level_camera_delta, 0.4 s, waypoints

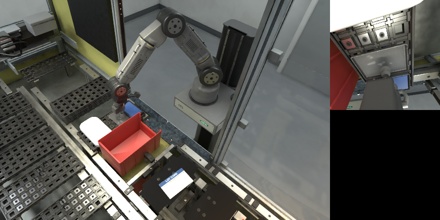R -177 895 762, 0 100 0, -71 0 71, 0. Base. Camera 922, 3 74 67, 100 -4 0

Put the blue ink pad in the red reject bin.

R501497500500500500500 B500500500
